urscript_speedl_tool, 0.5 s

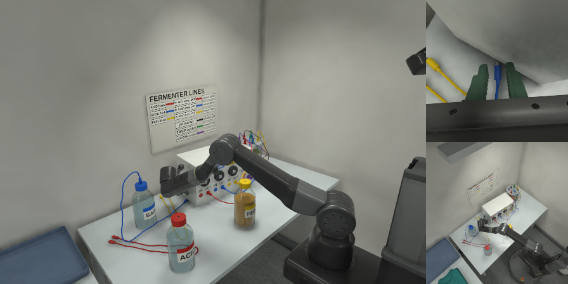R -174 710 1202, 22 77 60, 94 0 -33, 24. Base. Camera 1537, -1 33 94, 100 3 0

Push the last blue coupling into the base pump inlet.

speedl(in_tool([-0.029, -0.003, 0.028, -0.02, 0.00, 0.02]), a=5)
rq_move(199)
set_base([0.000, 0.000, 0.000])
